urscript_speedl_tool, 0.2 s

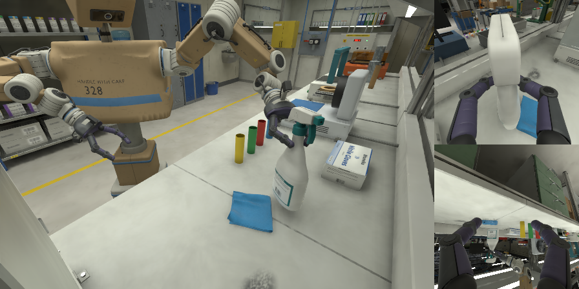R -339 345 587, 74 67 -7, 11 -1 99, 89, tips 0 -53 146, 0 52 147. L 195 235 424, 16 37 -91, -99 1 -17, 22, tips 0 19 145, 0 -19 146. Camera 460, 0 49 87, 100 1 0

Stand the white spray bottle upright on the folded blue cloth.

speedl(in_tool([0.000, 0.000, 0.000, 0.00, 0.00, 0.00]), a=5) # right
rq_move(75) # right
set_thumb([0.000, 0.000, 0.000]) # right
set_index([0.000, 0.000, 0.000]) # right
speedl(in_tool([-0.012, 0.216, -0.026, -0.05, 0.02, -0.01]), a=5) # left
rq_move(241) # left
set_thumb([0.000, 0.000, 0.000]) # left
set_index([0.000, 0.000, 0.000]) # left
